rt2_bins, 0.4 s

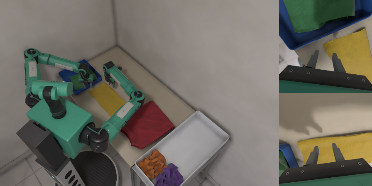R 611 92 88, 0 -1 -100, -26 -97 1, 41. L 494 248 83, -1 0 -100, 62 -78 0, 42. Base. Camera -297 -754 1543, 52 33 -79, 53 -85 0

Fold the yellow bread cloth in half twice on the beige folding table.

0 139 166 121 127 129 99 159 128 128 122 128 127 78 158 128 128 128
